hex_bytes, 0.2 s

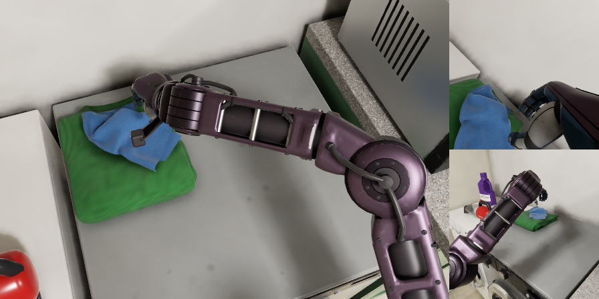R -113 624 445, -17 97 14, -49 -21 84, 32, tips 12 17 104, 18 61 105, 3 61 105, -11 62 102, -23 64 91. Camera 781, 4 86 51, 100 -4 0

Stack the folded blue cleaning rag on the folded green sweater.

84379088886A7D79AF9B4800800800800800800800800800800800800800800800
